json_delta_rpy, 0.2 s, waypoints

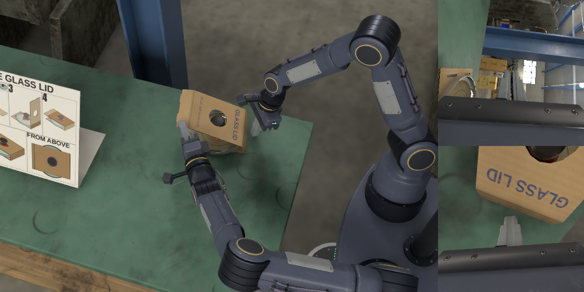R 484 -226 22, 21 18 -96, 61 -79 -1, 0. L 669 -127 111, 60 -80 -1, 3 1 100, 2. Camera 291 665 1394, 17 -50 -85, -95 -30 -1

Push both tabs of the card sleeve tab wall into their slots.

{"right": {"position": {"x": 4.0, "y": 1.9, "z": -2.1}, "rotation": {"roll": -4.0, "pitch": 4.2, "yaw": -7.2}}, "left": {"position": {"x": -0.3, "y": -0.1, "z": -0.3}, "rotation": {"roll": 0.1, "pitch": 0.2, "yaw": -0.2}, "grip": 0.00}}
